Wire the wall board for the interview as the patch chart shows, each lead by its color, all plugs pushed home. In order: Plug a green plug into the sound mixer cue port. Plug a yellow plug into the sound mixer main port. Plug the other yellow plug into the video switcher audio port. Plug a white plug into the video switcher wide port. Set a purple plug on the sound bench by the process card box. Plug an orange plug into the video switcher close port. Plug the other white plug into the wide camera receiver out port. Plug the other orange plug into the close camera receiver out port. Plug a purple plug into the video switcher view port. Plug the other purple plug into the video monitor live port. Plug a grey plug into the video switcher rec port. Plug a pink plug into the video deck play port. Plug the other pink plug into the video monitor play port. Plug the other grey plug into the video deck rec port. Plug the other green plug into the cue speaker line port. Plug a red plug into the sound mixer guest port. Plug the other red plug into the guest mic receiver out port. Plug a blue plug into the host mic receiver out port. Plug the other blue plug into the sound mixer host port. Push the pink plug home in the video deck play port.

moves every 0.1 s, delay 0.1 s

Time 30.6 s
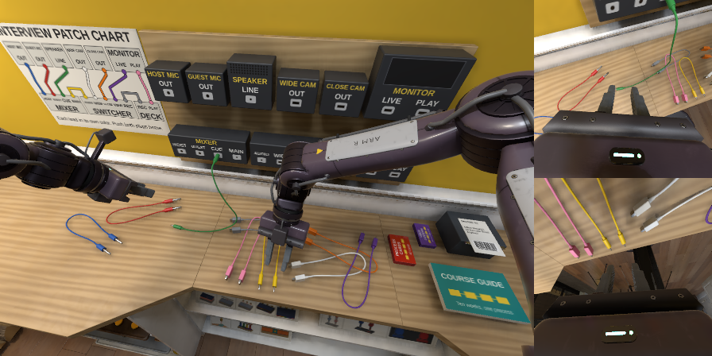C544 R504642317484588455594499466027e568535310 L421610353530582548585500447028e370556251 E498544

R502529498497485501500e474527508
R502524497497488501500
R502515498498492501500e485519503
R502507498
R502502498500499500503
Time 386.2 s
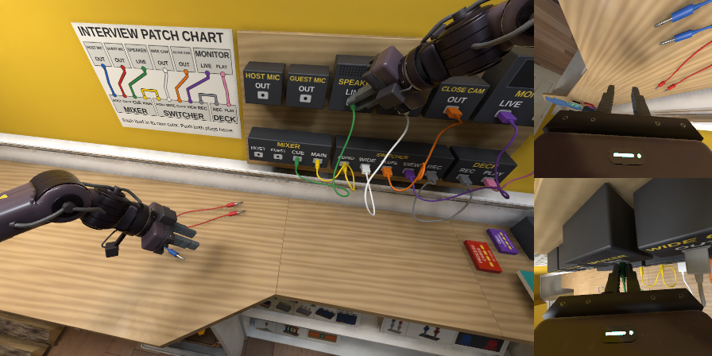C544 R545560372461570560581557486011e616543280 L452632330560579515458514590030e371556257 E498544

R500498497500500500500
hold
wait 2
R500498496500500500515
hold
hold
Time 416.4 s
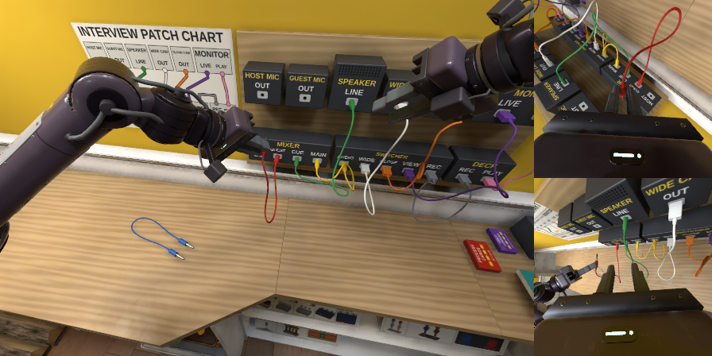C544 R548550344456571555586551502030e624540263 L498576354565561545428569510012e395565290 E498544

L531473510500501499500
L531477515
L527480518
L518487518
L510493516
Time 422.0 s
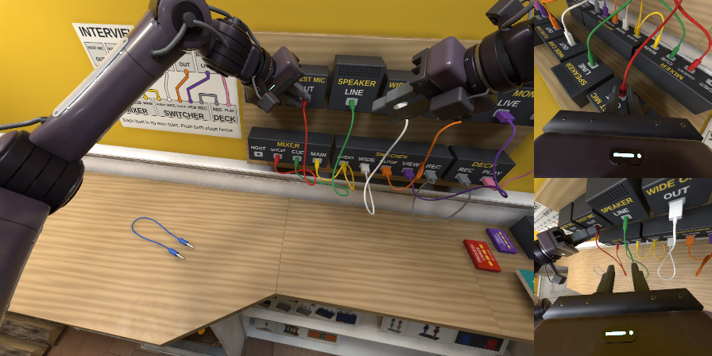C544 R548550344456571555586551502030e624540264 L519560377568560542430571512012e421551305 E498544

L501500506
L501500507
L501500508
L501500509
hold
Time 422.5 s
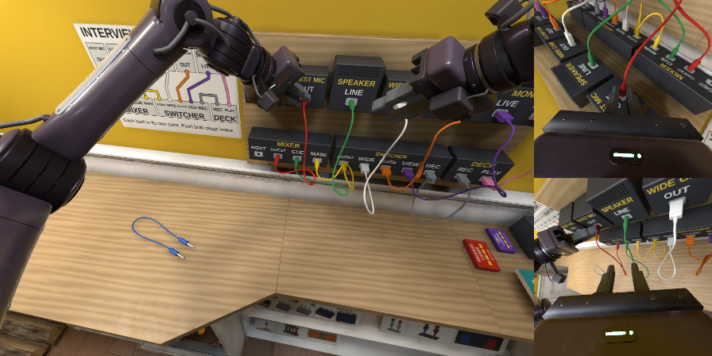C544 R548550345456571555586551503030e624540265 L519560378568560541430571512012e422551306 E498544

L500501501500500500500
L500500502501499500500
hold
L500500502
hold
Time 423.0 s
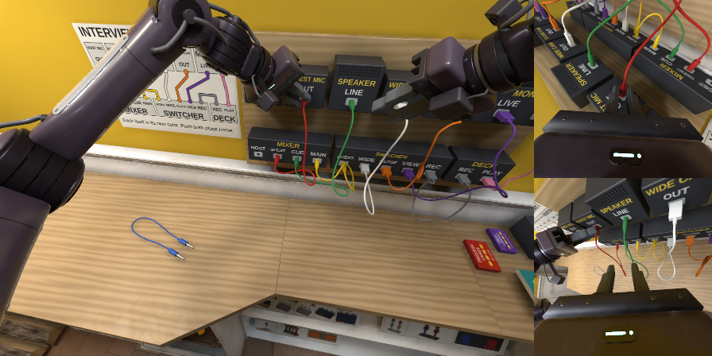C544 R548550344456571555586551502030e624540264 L519560377568561541430570512012e421550305 E498544

hold
L500500501502498499500
L499500500
L499499498
L499499497
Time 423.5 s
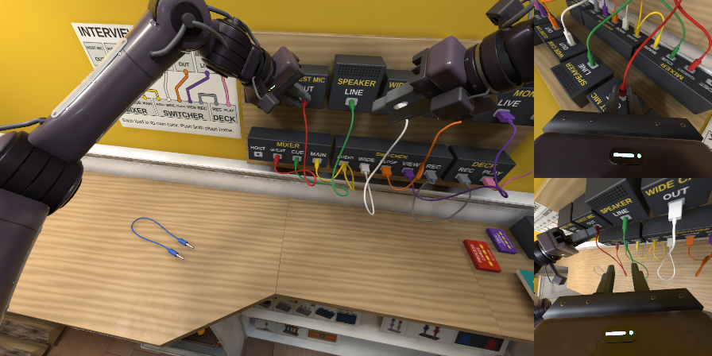C544 R548550344456571555586552502030e624540263 L519560376568560543430571512012e420551305 E498544

L499499496
hold
hold
L499498497
hold
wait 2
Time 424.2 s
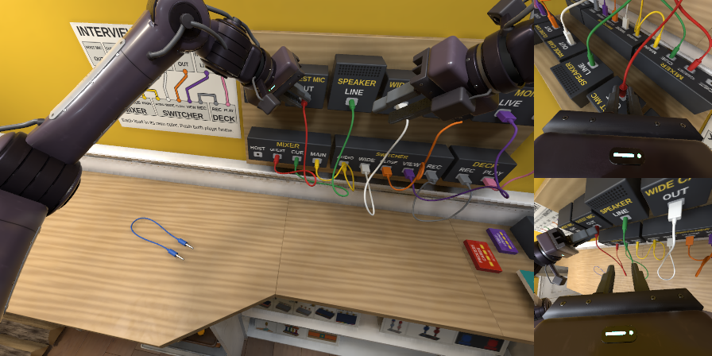C544 R548550344456571555586552502030e624539262 L519560376568560544430570512012e420551304 E498544

L499499497500500500515
hold
hold
L498498498
hold
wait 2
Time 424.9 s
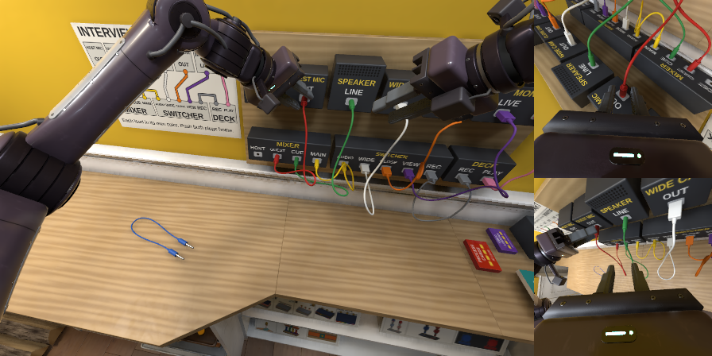C544 R548550344456571555586552502030e623539263 L519560376567560544430570512027e420551304 E498544

hold
hold
L495496495
L490493492
L487490490500501500500
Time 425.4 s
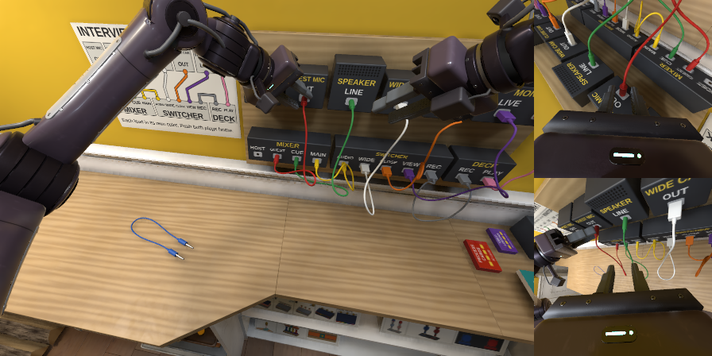C544 R548550344456571555586552502030e623539263 L517559375567560544430570512027e419551304 E498544

L484490489501502500500
L477494485502505501500
L470501481503509503500e474501489
L470510481504511504500
L474518483505513505500
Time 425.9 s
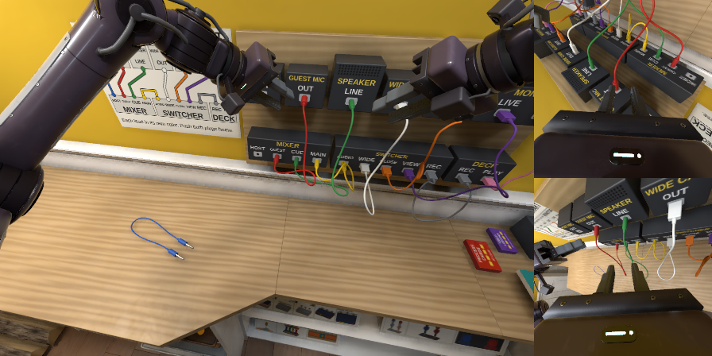C544 R548550344456571555586552502030e623539263 L506557367570560539430568522027e409551300 E498544

L477521485505514506500
L478521486505514506504e481504488
Re499499502 L476522485505514505500
L474521485505513505500
L475520484505513505500
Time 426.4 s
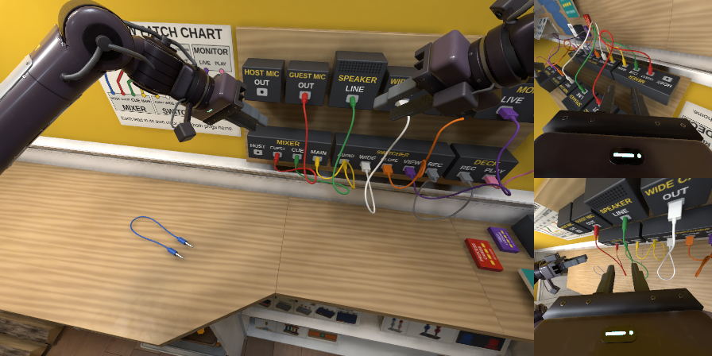C544 R548549344456571555586552503030e623540263 L493568360572564527432557546027e397554293 E498544

L476522484505514505505
L477520486505514505500e488499489
L477522486504513505500
L477522488505513505500
L476524489505514506500
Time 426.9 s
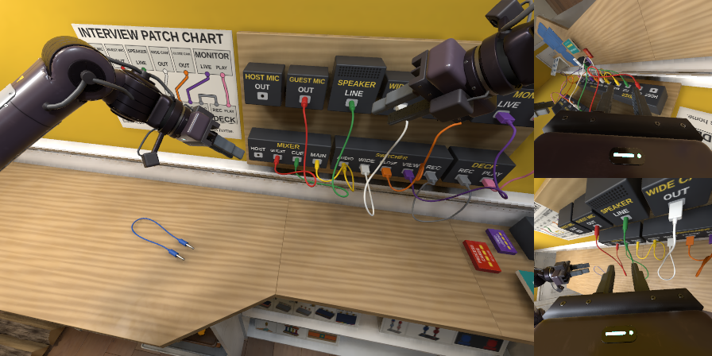C544 R548550344456571555586551502030e624540263 L480582352571569515441545567032e389556286 E498544

L477526492505514506503e495496496
L479528494505513505500e494492495
L480528496505513505495
L480527497505513505500
L480528497505514505500e502496503
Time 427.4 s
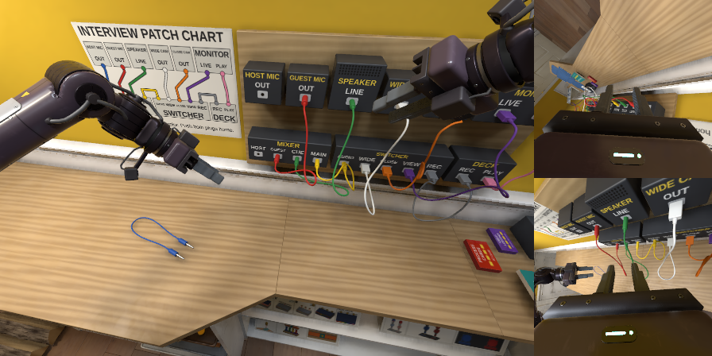C544 R548550344456571555586551502030e624539263 L468596349566575504457532584035e385554282 E498544

L479528496505514506505e502491503
L478527497506513506500
L478528497506513505500
L478528496505513505500
L478527496505513506500
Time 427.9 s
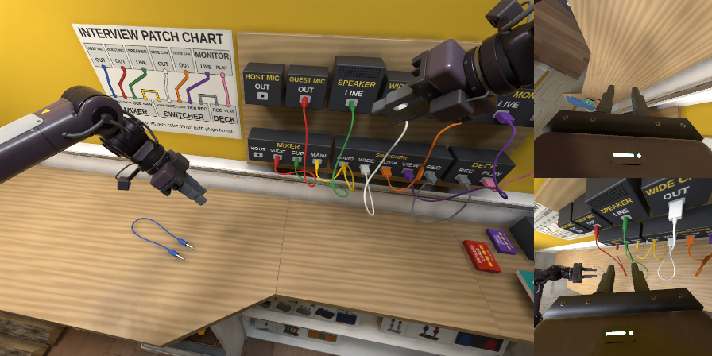C544 R548550344456571555586551502030e624540263 L457613348558581496478520596030e385553282 E498544

L478527496505514506504e505491505
L479527497505514505500
L479526498506513505500
L480528497505513506500
L479528497505513506500
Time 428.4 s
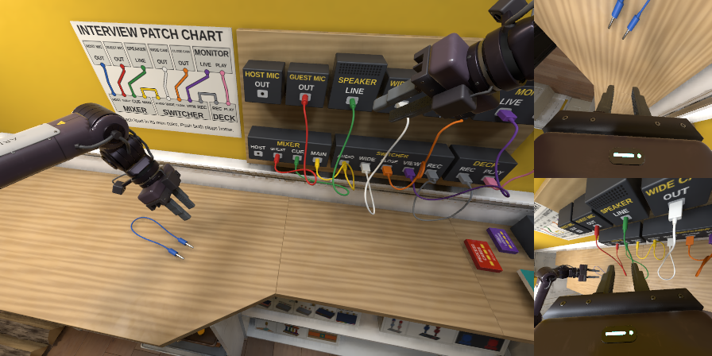C544 R548549344456571555586551502030e624539263 L445627347548587491503509600034e387550283 E498544

L479527497506513505500
L479528497506513505500
L480531497505513505500
L485536498504510504500
L490538499503506503503
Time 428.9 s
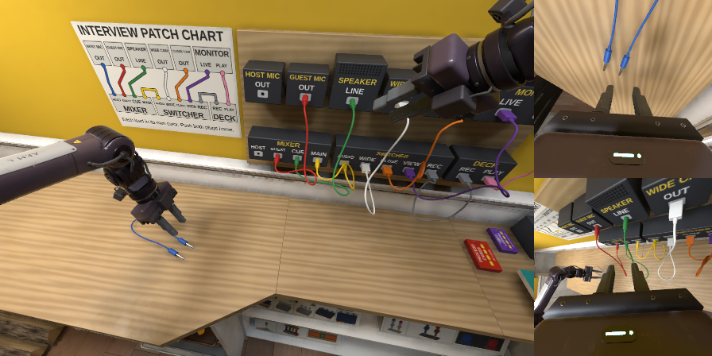C544 R548549344456571555586551502030e624539263 L434644346536592489527501596034e389552285 E498544

L495532500501503502500
L499522500
L500510499
L500502498501500500495
hold
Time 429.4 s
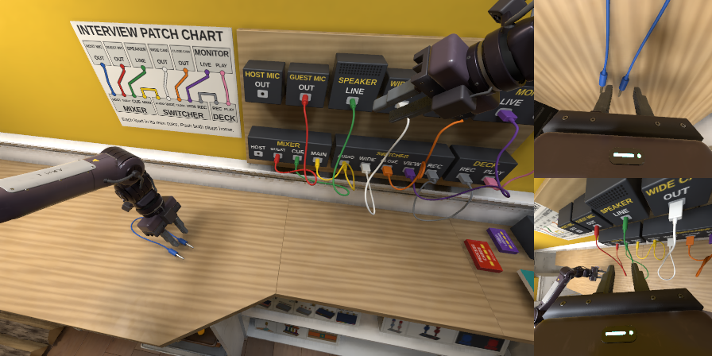C544 R548549344456571555586551502030e624539263 L432657346534593488531501595037e392558288 E498544

hold
L500499499500500500504
L500499499500500500515
hold
hold
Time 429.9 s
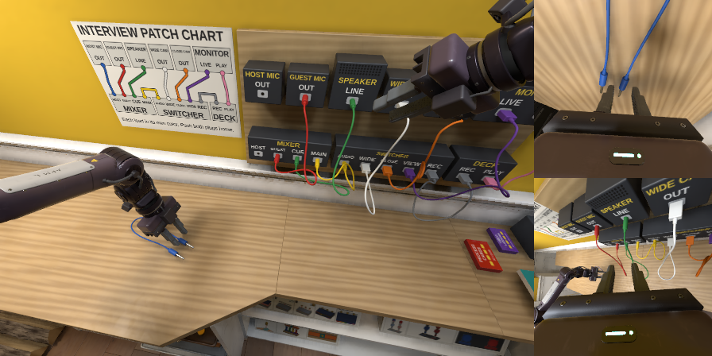C544 R548549344456571555586551502030e624539263 L432656346534593489531500595031e391558288 E498544

hold
L500500499500500500489
hold
hold
hold
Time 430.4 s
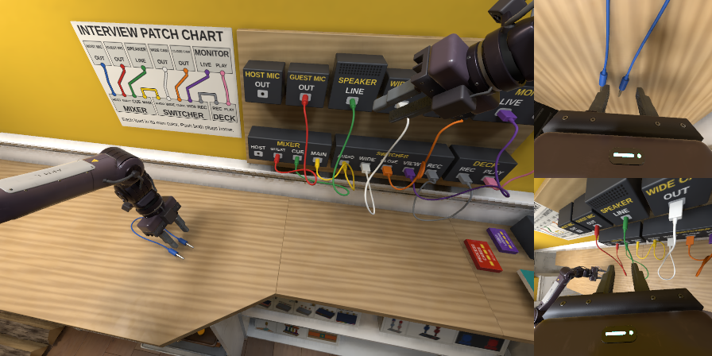C544 R548549344456571555586551502030e624539263 L432656346534593489531500595047e391558288 E498544

hold
hold
L500500499500500500496
L500502499
L500504498500499500500
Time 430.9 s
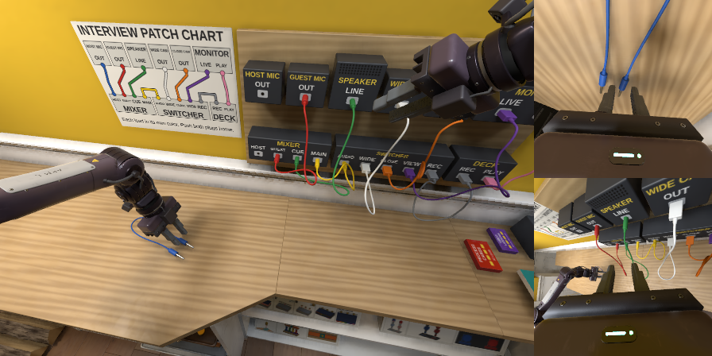C544 R548549344456571555586551502030e624539263 L432657346534593489531500595028e391558288 E498544

L499505498
L499505499
L500505499
L500505499501499500500
L500504499
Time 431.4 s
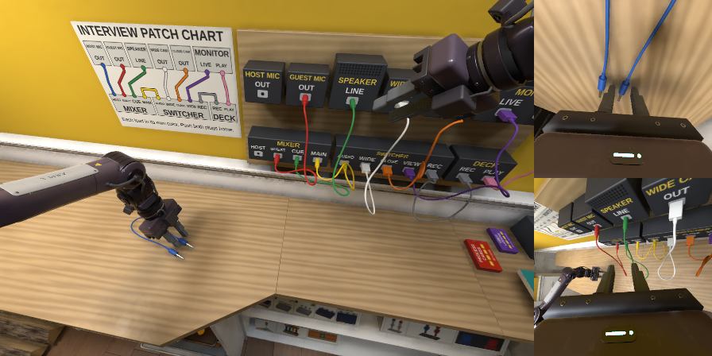C544 R548549344456571555586551502030e624539263 L432660346534593489530500595028e392559288 E498544

L499502499
L499501500
L499502499
hold
hold
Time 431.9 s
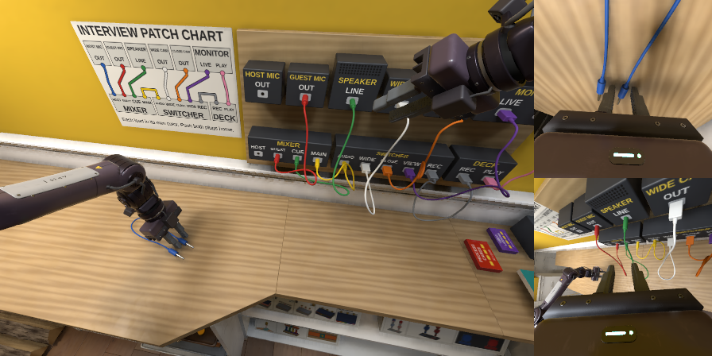C544 R548549344456571555586551502030e624539263 L432662346534593490529500596028e392560288 E498544

hold
L500499499
hold
L501499500
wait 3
L500499499500500500472
hold
hold
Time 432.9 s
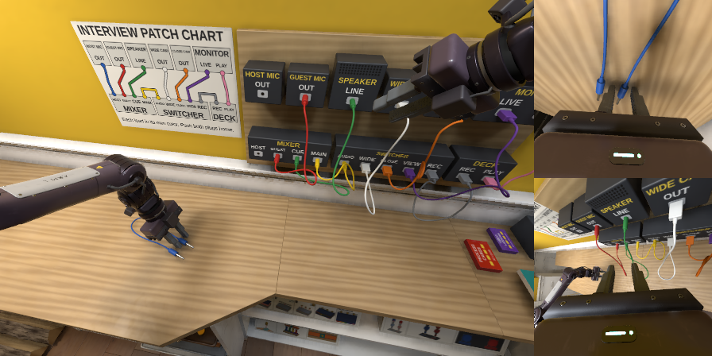C544 R548549344456571555586551502030e624539263 L432661346534593490529500596028e392560288 E498544

hold
hold
hold
hold
hold
Re501495499 L500493499499499499500e504495503
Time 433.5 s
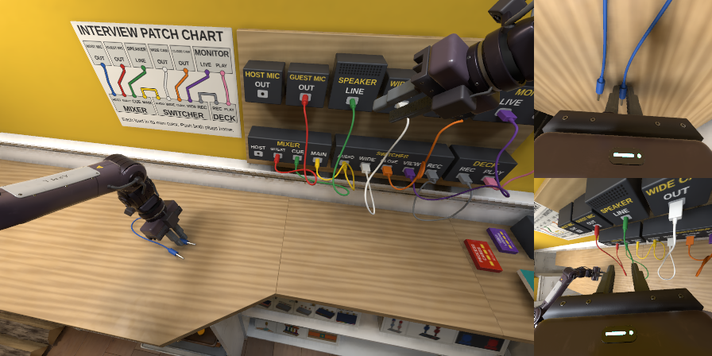C544 R548549344456571555586551502030e624539263 L432661346534593490529500596012e392560288 E498544

L500485499498498499500
L502477499498497498500
L504471499496495497500
L507468500494493497500
L512471500493492496500
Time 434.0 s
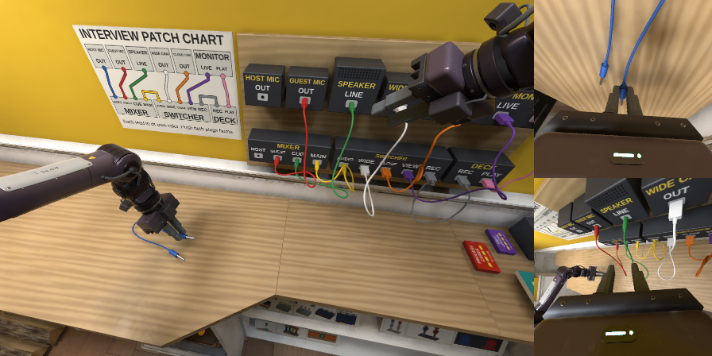C544 R548551344456571555586551502030e624540262 L433652347538592487523504597012e391558288 E498544

L515474500493491495500
L515476499492490495500e506490504
L515477499492490495500
L516477499492491495500
L516477499492491495500
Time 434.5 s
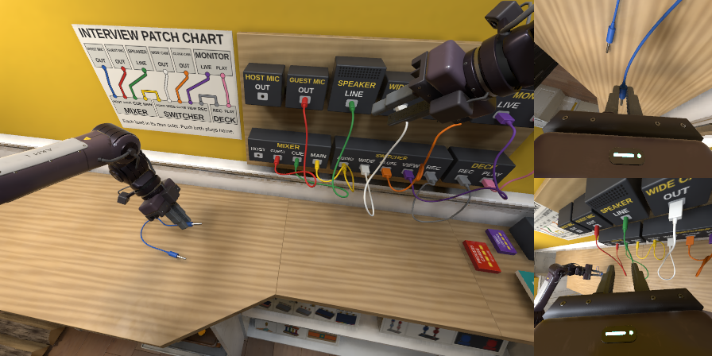C544 R548551344456571555586551502030e624540262 L441638347549586482506517598012e392553289 E498544

L515477499492490495500e503492503
L516476499493490495500
L516476499493491495500
L515477500492490495500
L516478501492490495500
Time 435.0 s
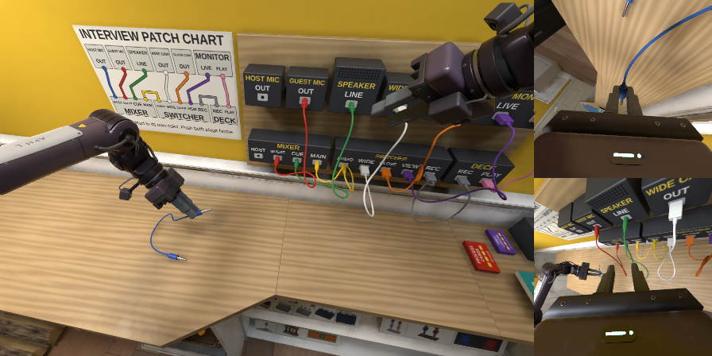C544 R548551344456571555586551502030e624540262 L450626347560578480490531594012e392551289 E498544

L515478500492491495500
L515477499492491495500
L515477500493490495500
L516477500493490495500
L515477500492490495500
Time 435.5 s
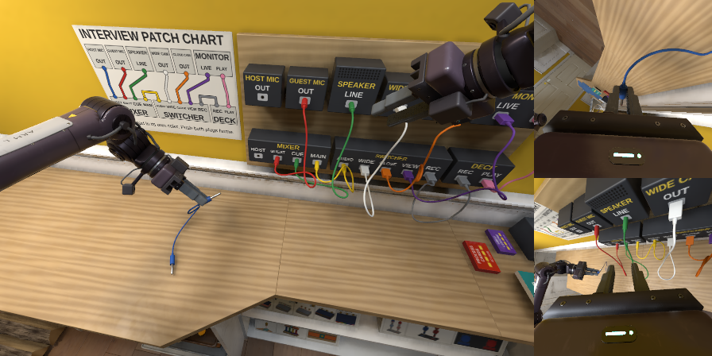C544 R548551344456571555586551502030e624540262 L459614348570569482477546586012e391551288 E498544

L515477500492490495500
L515477501492491495500
L515476502493491495500
L515475502493490495500
L514473502493490495500
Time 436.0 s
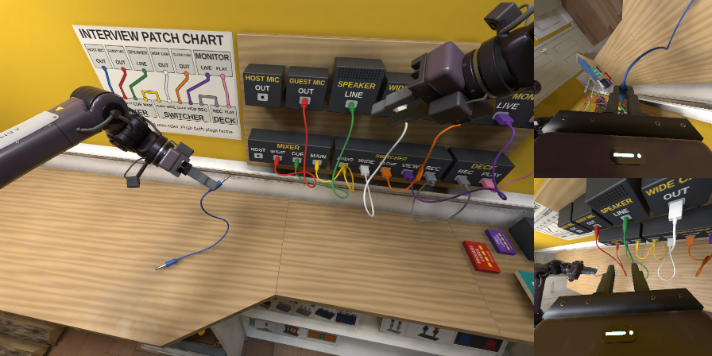C544 R548551344456571555586551502030e624540262 L467601350579560486467561572012e389554286 E498544

L512473503492490495500
L512473504492490495500
L512473504493490495500
L513473503493491495500
L513473503492491495500
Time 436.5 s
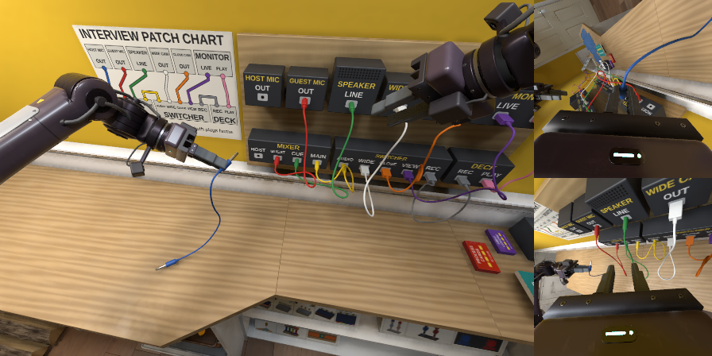C544 R548551344456571555586551502030e624540262 L474586352586550494461574555012e388557284 E498544

L512473503492490495500
L512472504493490495500
L511473504493490495500
L511473504493490495500
L512473503492491495500
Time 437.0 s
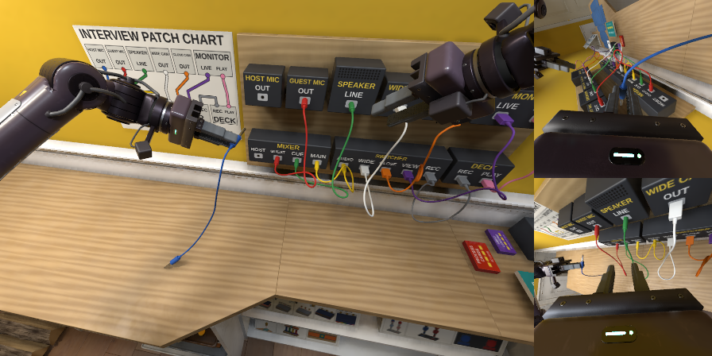C544 R548551344456571555586551502030e624540262 L481572355591542504460584536012e387559284 E498544

L511472504492491495500
L511472505493490495500
L511473504493490495500
L511475505493490495500
L511485510493491495500
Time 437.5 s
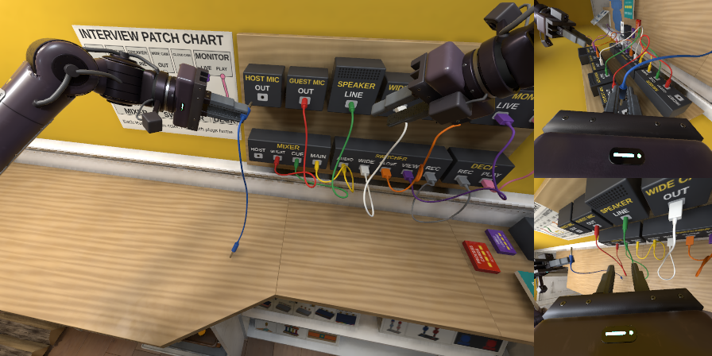C544 R548551344456571555586551502030e624540262 L488557358593535515463592516012e389561285 E498544

L510496515494493496500
L507508519497496498500
L504517519
L502515516
L501509511
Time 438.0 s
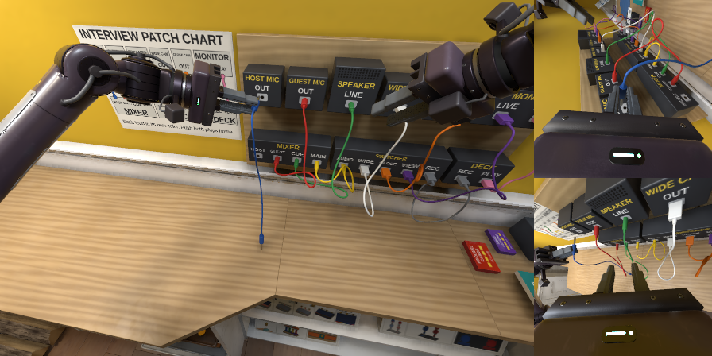C544 R548551344456571555586551502030e624540262 L492560368593532520466594506012e394563289 E498544

L500503505
hold
L499499498500499500500
hold
hold
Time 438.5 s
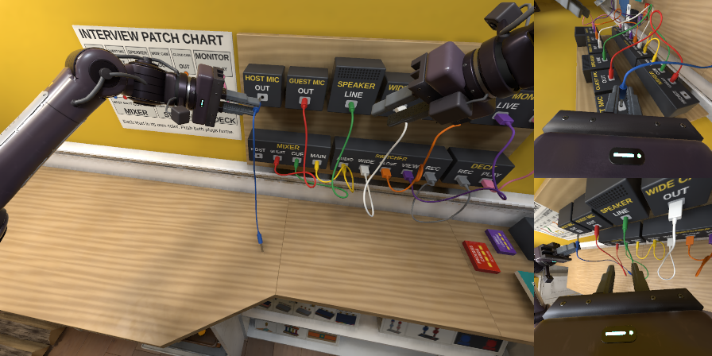C544 R548551344456571555586551502030e624540262 L492561371592532521466594506012e395563291 E498544

hold
hold
hold
L499499498
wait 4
L501500500
L501500501500501500500
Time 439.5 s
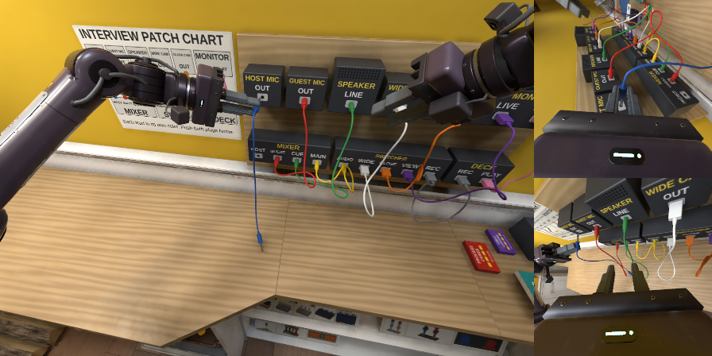C544 R548551344456571555586551502030e624540262 L492561371592532521466594506012e395563291 E498544

L501500502
L502500502
L502500501
L500499501
L500499501
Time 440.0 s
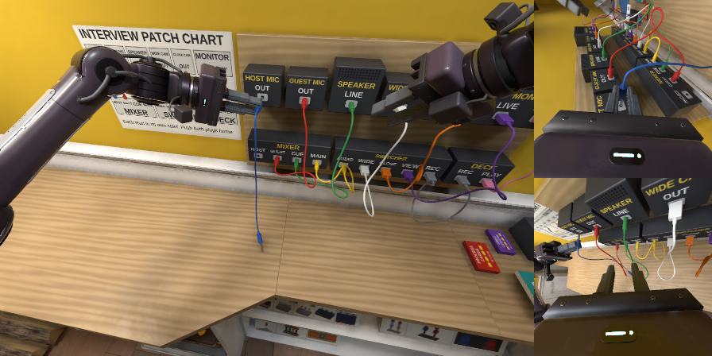C544 R548551344456571555586551502030e624540262 L493562372593532520466594506012e397562292 E498544

L500500500
L500500500
L499500501
L499499501
L500500501
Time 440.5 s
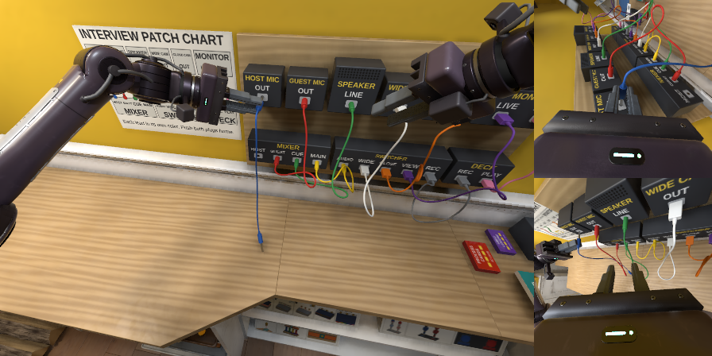C544 R548551344456571555586551502030e624540262 L494562373593532520466594506012e398562293 E498544

L500500501
L500500500499500500500
L500500501
L500500501
L500500501500500500500
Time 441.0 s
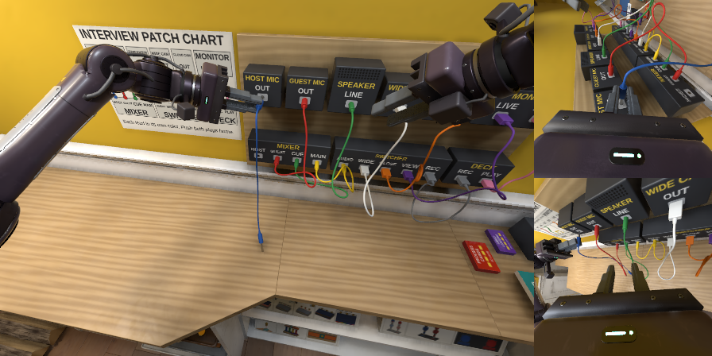C544 R548551344456571555586551502030e624540262 L494561375593532520466594506012e399561294 E498544

hold
hold
hold
hold
L499500500
L500500501
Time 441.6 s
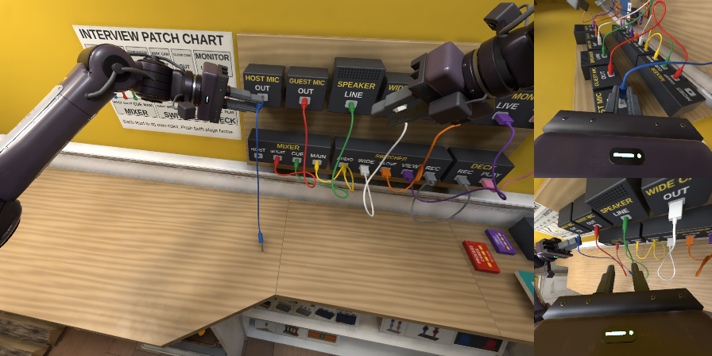C544 R548551344456571555586551502030e624540262 L494561375593532520467594506012e399561294 E498544

L500499501
L500500501
L500500502
L500500502
L500499502
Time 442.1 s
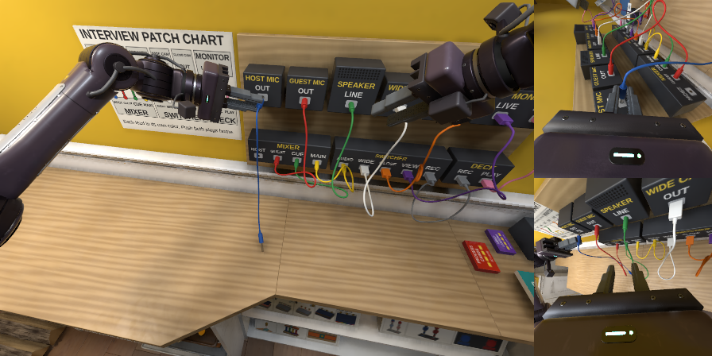C544 R548551344456571555586551502030e624540263 L494561376593532519467594506012e400561295 E498544

L500499503
hold
L500499502
L500499502
L500499503
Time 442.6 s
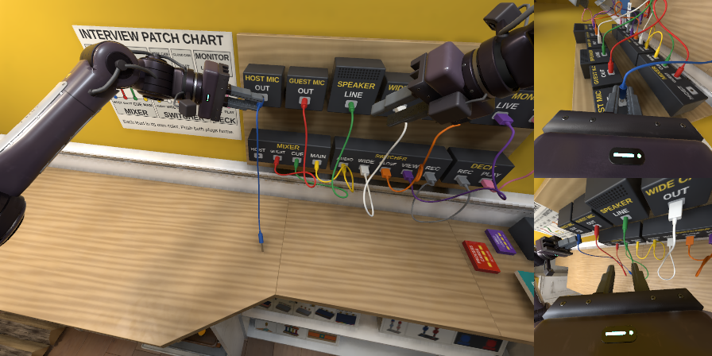C544 R548551344456571555586551502030e624540263 L494561377593532519466594506012e401560295 E498544

L500499503
L500499503
L500499504
L500499504
L501499505
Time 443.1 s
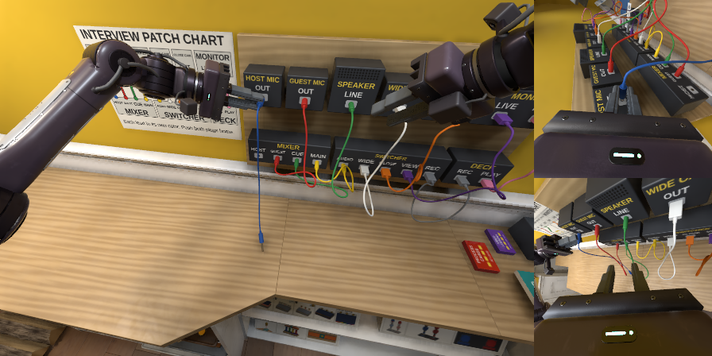C544 R548551344456571555586551502030e624540263 L494561378593532519466594506012e402559296 E498544

L501499506
hold
L501499505
L501500505
L501500505
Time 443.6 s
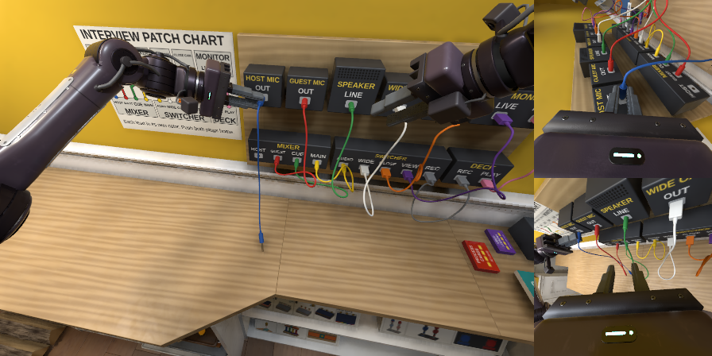C544 R548551344456571555586551502030e624540263 L494561379593532519466594506012e403559297 E498544

L501500505
L501500505
L500500505
L500500505
L501500505
